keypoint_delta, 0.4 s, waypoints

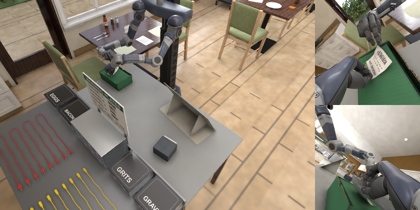R -401 1120 1511, 49 44 -76, 24 -90 -37, 18, tips 15 30 125, 24 63 125, 6 63 125, -10 40 66, -22 39 59. L -393 1159 1398, -2 100 1, 84 2 -54, 0, tips 15 -48 122, 22 -51 126, 5 -46 123, -10 -42 58, -22 -41 52. Base. Camera 2035, 0 75 67, 100 0 0

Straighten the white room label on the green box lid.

R499501499501496498498504501t500500500i500500500m500500500r500500500l500500500 L504495494508500496500501501t504477488i497515494m500509495r499499499l500499499 B500500500
